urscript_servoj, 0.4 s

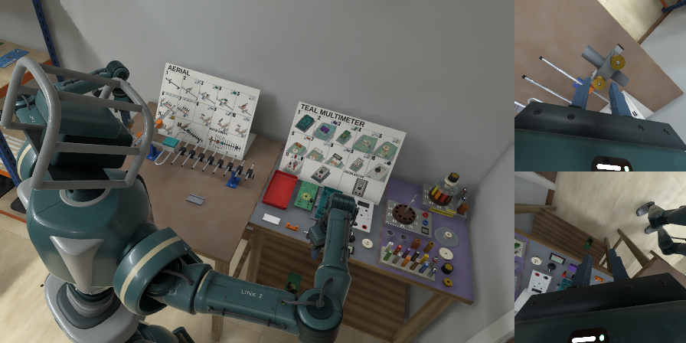R joints 110 66 -111 96 98 -87 141, 461 -381 182, 0 0 -100, -92 39 0, 32. L joints 43 80 -37 92 83 -96 147, 406 510 148, 0 0 -100, 66 75 0, 34. Torso joints 438. Base. Camera -141 -558 1056, 57 42 -71, 68 -73 11
servoj([1.9163, 1.1530, -1.9328, 1.6711, 1.7051, -1.5137, 2.4562]) # right
rq_move(182) # right
servoj([0.7473, 1.3907, -0.6432, 1.6010, 1.4427, -1.6830, 2.5620]) # left
rq_move(176) # left
set_torso([0.438])
set_base([0.000, 0.000, 0.0000])

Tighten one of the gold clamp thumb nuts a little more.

servoj([0.7146, 1.3832, -0.6567, 1.6047, 1.4311, -1.6408, 2.6086]) # left
set_base([0.000, 0.000, -0.0001])
